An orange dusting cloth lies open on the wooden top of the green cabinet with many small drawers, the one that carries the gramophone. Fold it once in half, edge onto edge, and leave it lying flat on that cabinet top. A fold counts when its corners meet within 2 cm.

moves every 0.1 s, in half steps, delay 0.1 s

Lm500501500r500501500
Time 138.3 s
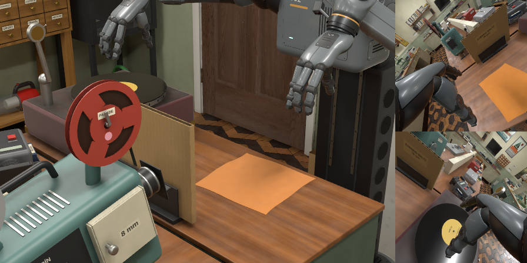C525 R456620644501600500429501430096t517487622i529606624m506607625r482607621e479605746 L555618555499600499572501569096t517513622i529394623m506393625r482393621e647624574

R515500487t500506502i499494501m500494500r501494500 L498504502t500495502i499506501m500506500r501506500
R538502464500498500500t500511502i499489501m500488500r501488500 L494512504t500489502i499511501m500512500r501512500
R556504442t500512501i499489501m500488500r501488500 L490520504i499511501m500512500r501512500
R569506431498496500500t500511500i499488500m500488500r501489500 L488524504500498502500t500489500i499512500m500512500r501512500
R573508427t500510500i499488500m500488500r501488500 L486526503t500490500i499512500m500512500r501512500
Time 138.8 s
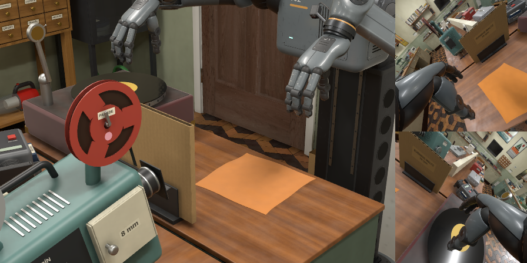C525 R467621633501600500430500429076t517500624i528593625m506594625r483593621e476608735 L553622556499600500572501569077t517501624i528407625m506407625r483407621e647625574

R575510427498496500500t500511500i499489500m500488500r501488500 L486528505502498500500t500490500i499511500m500512500r501512500
R575514429498496500500t500513500i499489500m500488500r501488500 L486532507502498500500t500488500i499511500m500512500r501512500
R575518429500496498500t500511500i499490500m500489500r501489500 L486532505t500489500i499510500m500511500r501510500
R573522429498496498500t500509500i500495500m500495500r500495500 L486536505500498502500t500491500i500505500m500505500r500505500
R573528429498494500500t500502500i500496500m500496500r500496500 L486540505t500501500i500501500m500501500r500503500
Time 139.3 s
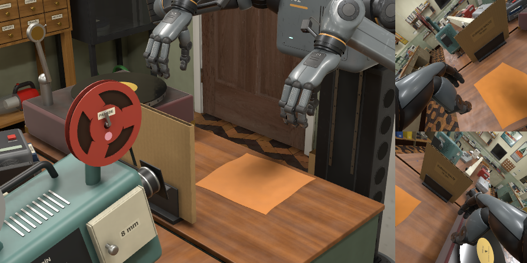C525 R487626613501600499432500427043t517516624i526576625m506576625r485576621e474612711 L549631558499600500571501571044t517485624i526424625m506424625r485424621e647628576

R573536433498494500500t500502500 L486542507502498502500t500491499i499507499m500504499
R569542437498494500500i500497500 L486546507t500499500i500502500m500502500
R565550439496494500500t500509498i500494499m500497499e518516443 L488550506500498502500t500496500i500503500r500501500
R562560443496494498500t500501500i500501500m500499500 L488556506500498502500i500498500
R556570450496494498500i500502500 L490562506502496502500
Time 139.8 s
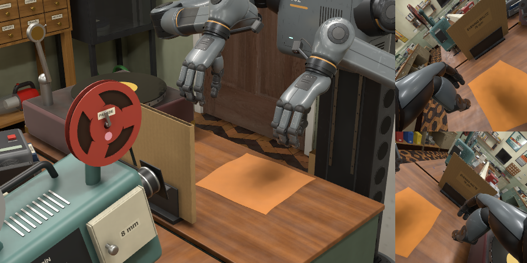C525 R506638596502600498436500423034t517522623i526571624m506573624r485575621e479617692 L545644559497600501569501572038t517481624i526427625m506426625r485425621e648633578

R548582458498492500500m500501500 L490566504
R535586467498494500500m500501500 L492566504
R523588477498496500500 L494564504500498502500
R514580489e512530502 L498558502
R506566496498498498500e508522508 L500544502
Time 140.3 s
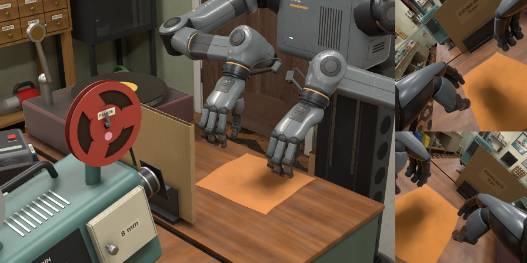C525 R515661587502600497440499420039t517519624i526575625m506575624r485575621e485626687 L543661560496600502568501574038t517481624i526426624m506426625r485425621e650639583

R502542498 L500528502
R500518500
L500502500
hold
hold
R498506500 L500508502
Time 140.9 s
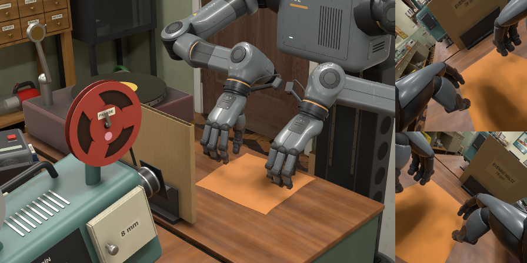C525 R516666587503600497440499420039t517519624i526575625m506575624r485575621e485628689 L543665560496600502568501574038t517481624i526426624m506426625r485425621e651640584

R496518500500498500500 L500520504500498500500
R498526498 L502528502
R498526500 L502528500
R500522500 L500526500
R500516500 L500520502
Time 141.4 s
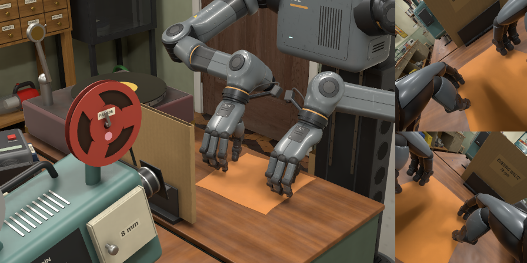C525 R515672587503600497441499419039t517519624i526575625m506575624r485575621e486631689 L543672561496600502567501574038t517481624i526426624m506426625r485425621e651642586

R500510500 L500510500
L500506500
R500502500
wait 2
R498502500 Lt500500499
R498506500
R500508500
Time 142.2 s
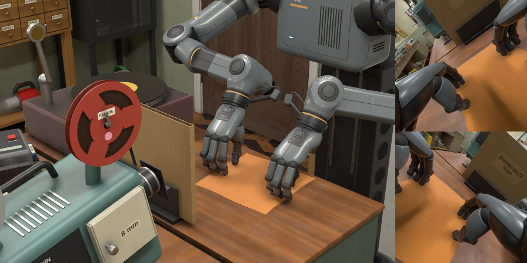C525 R515674587503600496441499419039t517519624i526575625m506575624r485575621e486631690 L543673561496600502567501574038t517481623i526426624m506426624r485425621e651642587

R500508500
hold
L500504500
Rt500501500i500499500r500499500 Lt499501501r500501500
Rt500505500i500495500m500495500r500495500 Lt500496500i500504500m500504500r500505500
L500506500
R498510500t500505500i500495500m500495500r500495500 Lt500496500i500504500m500505500r500505500
Rt500505500i500495500m500495500r500494500 Lt500497500i500504500m500504500r500505500
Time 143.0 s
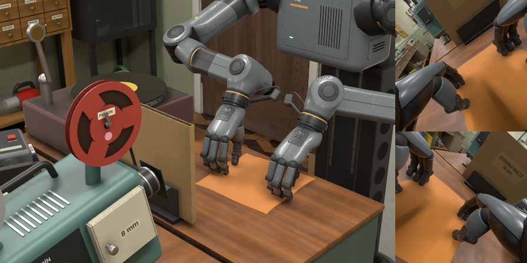C525 R515674587503600496441499419032t517522624i526570625m506570624r485570621e486632690 L543673561496600502567502574033t517479623i526429624m506429624r485430621e652643587

R498508498t500505500i500495500m500495500r500494500 Lt500497500i500504500m500504500r500505500
Rt500505500i500495500m500495500r500494500 Lt500497500i500504500m500504500r500505500
Rt500505500i500495500m500495500r501494500 Lt500497500i500504500m500504500r500505500
R498508500t500505500i500495500m500495500r501494500 Lt500497500i500504500m500504500r500505500
Rt500506500i499495500m500495500r501494500 Lt500496500i500504500m500504500r500505500
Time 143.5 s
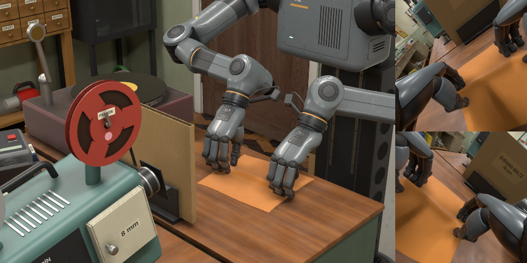C525 R515674587503600496441499419020t517527624i525563625m506563625r486561621e487632690 L544673561496600502567501574024t517476623i525435624m506435624r486437621e651643587

R498506500t500506500i499494500m500495500r501494500 L500504498i500504500m500504500r500505500
Rt500506500i499494500m500494500r501494500 Lt500496500i500504500m500504500r500505500
Rt500507500i499494500m500494500r501494500 Lt500496500i500504500m500504500r500506500
R498506500t500507499i499493499m500494499r501494499 L500502498t500496500i500505500m500504500r501506500
R498504500t500508499i499492499m500494500r500494499 Lt500496500i500505500m500504500r501506500
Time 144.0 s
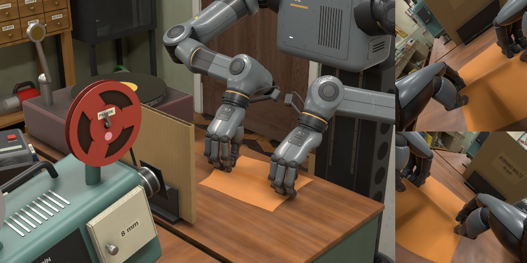C525 R515674587503600496441499419007t517533625i524557626m506556625r487552622e486632690 L544673561496600502567501574013t517471623i525441625m506442624r487445621e652642587

Rt500509499i499492498m500494500 Lt500496501i500505500m500504501r501506500
Rt500503499m500494500r500498500 L500500500t500496501i500505500m500504501
R500504500t501512496i499492497m500496498 Lt499495500i499505500m500504500
Rt502527489i499485494m500492495 L500500498t499493500i499506500m500505500
R498504500t505540480i498478489m500489493 Lt499493500i500506499m500505500
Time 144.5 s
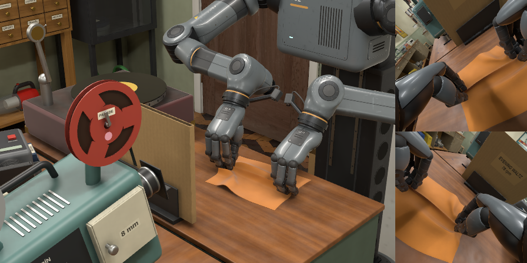C525 R515673587503600496441499419000t517535624i524550625m506550625r487547621e486631690 L544672561496600502567501574001t517465624i524447625m506448625r487452621e652642587

R498502502t506541478i498475487m500489493 Lt500493500m500505500
R498502502 L498498498t501488496i499507497m500503498
R500496500t506533481i498478488 L500494500t503472489i499517493m500508496
R500488500 L500486500t505459479i498525488m500512493
R500476500 L500476500t506457476i498527486m500514492
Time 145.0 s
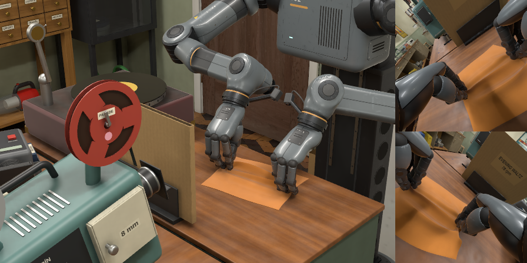C525 R515673587503600497441499419000t517545622i524550625m506551625r487547621e486631689 L543671561496600502567501574000t517463625i524449625m506450625r487452621e651642586

R500466502m500487493e492482496 L500466500
R500460502e490478494 L500460500m500513493
R500470500 L500470500
R500486498i498475487 Lt509459477i498524487
L500498500
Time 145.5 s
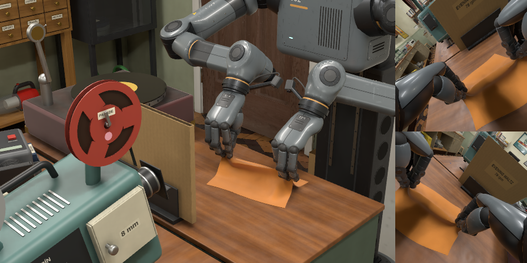C525 R515665587503600497441499419000t517545622i524551625m506551625r487547621e485627688 L544663561496600502567501574000t514461624i524451625m506450625r487452621e650640584

hold
hold
R500492500
R500482502
R500482502
R500492500
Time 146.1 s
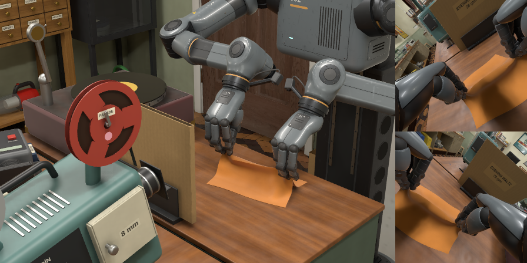C525 R515662587503600496441499419000t517545622i524551625m506551625r487547621e484627688 L543663561496600502567501574000t514461624i524451625m506450625r487452621e650640584

R500498500
hold
hold
Rt504525487i498481491m500492495r500504501
R500504500t501501498i500501499m500508499r499515502
Rt500477502i502522500m500522501r498526502
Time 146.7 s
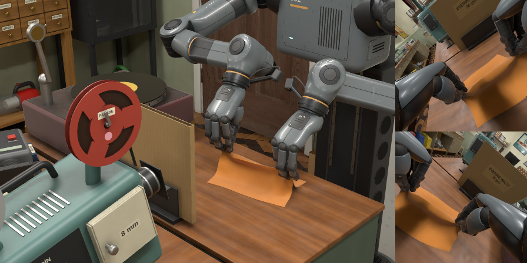C525 R515662587503600497441499419000t516545622i524552625m506553625r487552622e485627688 L544663561496600502567501574000t514461624i524451625m506450625r487452621e650640584

R500504500t500469503i503527500m500526501r498525500
R498502500t501471502m500519500r499515499
R498498498t500485500i501512499m500510499r499509498
R498492496
R498488496
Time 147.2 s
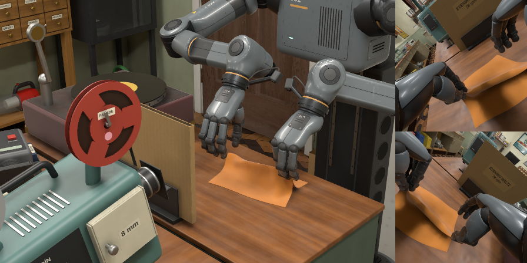C525 R515662586503600497441499419048t517515624i526579625m506579625r485578621e485626688 L543663561496600502567501574000t514461624i524451625m506450625r487452621e650640584

R498488498r500502500
R498488498r500501500
R498490498
R498494498
R498498498
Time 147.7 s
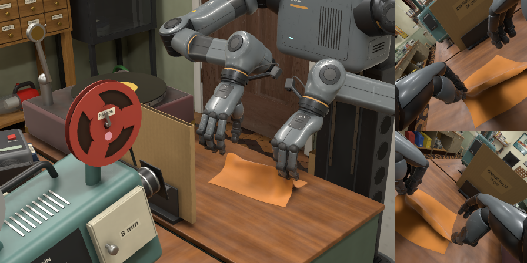C525 R514659586503600497441499419049t516514623i526579624m506580625r484580621e484625687 L544663561496600502567501574000t514461624i524451625m506450625r487452621e650640584

R498500498
hold
hold
R502500502t500501500m500499500
R512504510t500505500i500495500m500494500r500495500
R521510519500502500500
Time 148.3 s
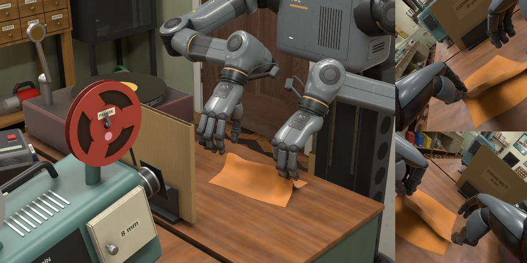C525 R514659586503600496441499419048t516514623i526579624m506579625r484580621e484626687 L543663561496600502567501574000t514461624i524451625m506450625r487452621e650640584

R525524521500504500500t500505500m500494500r500495500
R521536519t500504500i500496500m500496500r500495500
R513540513500502500500t500504500i500496500r500496500
R506542506t500499500i500501500r500497500e504512508
R502538502t501506499i500497500m500497499e502508506
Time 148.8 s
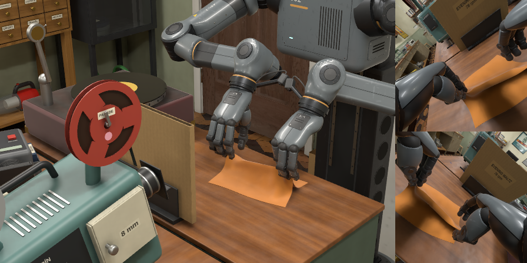C525 R519667590503600496439499420034t517521624i526572624m506571625r485572621e486630689 L544663561496600502567501574000t514461624i524451625m506450625r487452621e650640584

R500532500t500501500i500498500m500499500
R500524500t501505500m500498500
R498518500t501510498i500494499m500497499
Rt500499500i500501500m500501500
Ri500501500
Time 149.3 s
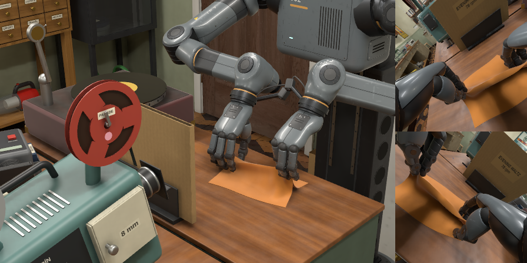C525 R519674590503600496439499421023t518528623i525568624m506568624r485571621e487632690 L544663561496600502567501574000t514461624i524451625m506450625r487452621e650640584

Rm500503501
R500504500t499494501
Rt499495501m500502500
Rt499491501i500504500m500506500r500503500
Rt499485500i501510500m500513500r499509500
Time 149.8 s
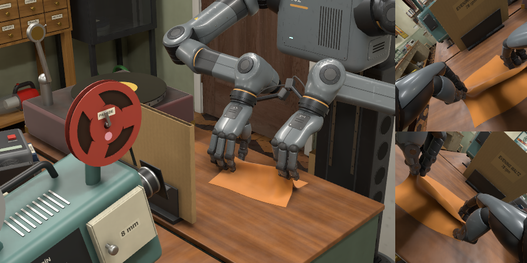C525 R519674590503600496439499421032t517522623i526571624m506572624r485572621e487632690 L544663561496600502567501574000t514461624i524451625m506450625r487452621e650640584

R500506502t500478500i501514501m500516500r499513500
Rt500473498i502517500m500516500r499515500
Rt501471496i502517500m500518499r498517500
Rt501472493i502518500m500522499r499515500
Rt501479493m500525498r498518500
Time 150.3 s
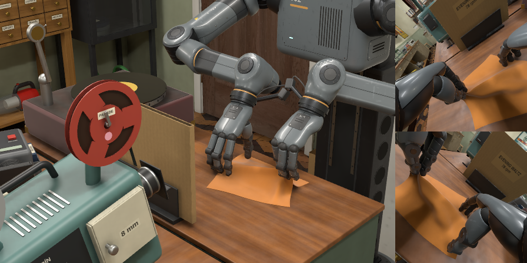C525 R520674590503600496439499421096t517485620i528597625m506598624r483595621e487632690 L544663561496600502567501574000t514461624i524451625m506450625r487452621e650640584

R498504500t500498500i501508499m500521498r499512500
Rt500508504i500504499m500513498
Ri500505498m500501500
Rt500506503m500491502
Rm500489503
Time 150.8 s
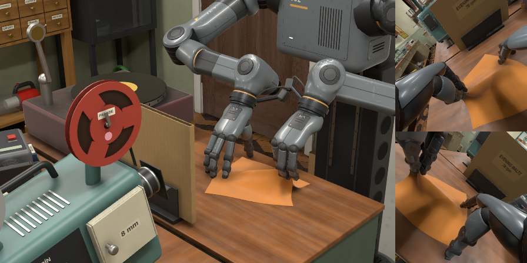C525 R519675590503600496439499421096t517486621i529605624m506615623r482606621e487633690 L543663561496600502567501574000t514461624i524451625m506450625r487452621e650640584

Rm500492502
Ri500502499m500494501
Rm500495501
hold
Rm500496501
hold
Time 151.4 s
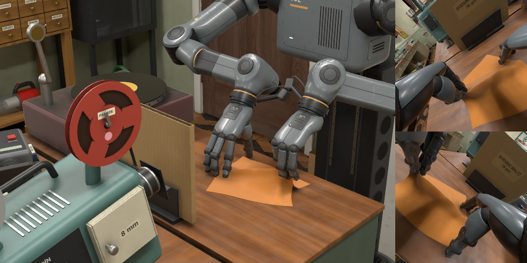C525 R519674590502600496439498421096t517487622i529602625m506607625r482606621e487632690 L544663561496600502567501574000t514461624i524451625m506450625r487452621e650640584

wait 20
Rm500498501
hold
hold
hold
R500504500
hold
hold
hold
hold
hold
hold
Rm500498500
hold
hold
R500500500t499503501i500501500
R500488500t499513502i500496500m500493500r501494500
R500474500t500518502i499490500m500488500r501489500
R500472498500498500500t500515501i499488500m500488500r501489500
R500482496t500510500i499490500m500488500r501489500
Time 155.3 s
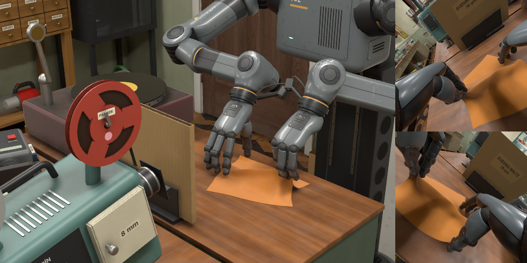C525 R519671590503600496439499420079t517501624i528595625m506598624r483598621e486631690 L543663561496600502567501574000t514461624i524451625m506450625r487452621e650640584

R498490494500498500500t500511500i499489500m500488500r501489500
R496496492t500513500i499489500m500488500r501489500
R496498492500498500500t500512500i499489500m500488500r501489500
R496498490t500509500i499489500m500488500r501489500
R496498490500498500500t500498500i500499500m500499500r501491500
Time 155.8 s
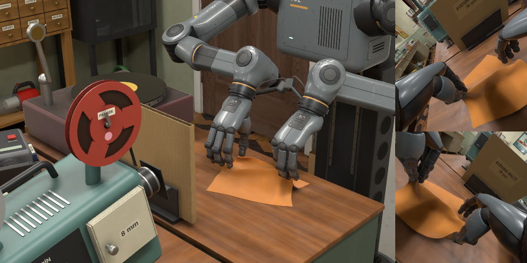C525 R519669588503600496441499419044t517518624i526578625m506579625r484582621e486630688 L543663561496600502567501574000t514461624i524451625m506450625r487452621e650640584

R496498490t501513497i499491498m500496499r501492499
R496498490500498500500t500500499i500497500m500498500r500498500
R496498492t500503500i500496500m500495500r500496500
R498500494500498500500m500496501
R498500494t501511498i500494498m500498499r500495500
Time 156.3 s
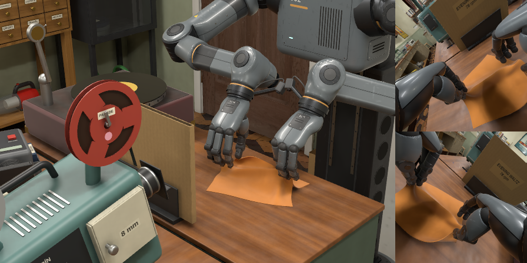C525 R517669585503600497442499418033t517522623i526571625m506573624r485572621e487630687 L543663561496600502567501574000t514461624i524451625m506450625r487452621e650640584

R498500494t500501500i500499500m500498500r500499500
R498498494500498500500
R498498494
R498498496
R498500498500498500500
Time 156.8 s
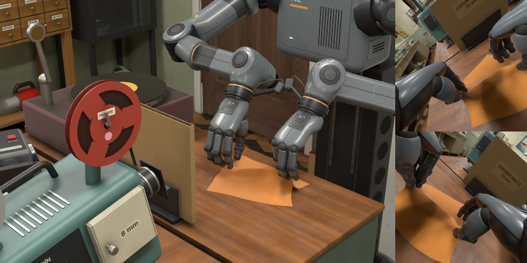C525 R517668584503600497443499418030t517524623i526570625m506571625r485570621e487629686 L544663561496600502567501574000t514461624i524451625m506450625r487452621e650640584

R498500498t500499500
hold
hold
hold
R502502498500498500500t500501500i500499500r500497500 L500500500504500504500
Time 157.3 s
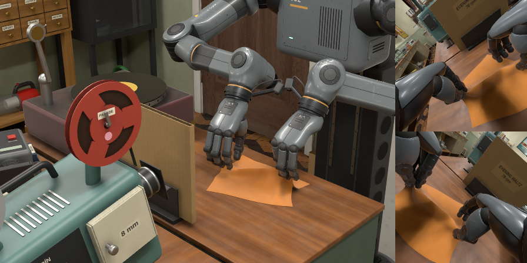C525 R517668583503600497444499417031t517523623i526570625m506571625r485570621e487629686 L544663561496600502567501574000t514461624i524451625m506450625r487452621e650640584

R504504494500496500500t500507499i500496499m500498499 L502498498508500508500
R506506494500494500500t500502500i500498500m500498500 L502498498508500508500
R504508494500494500500t500505499i500497499 L502500500506500508500e514498507
R502516496500496500500t501512497i499493498m500496499 L500500500504498506500
R502522500498496500500t500500501i500500501m500499500e500502504 L500500500
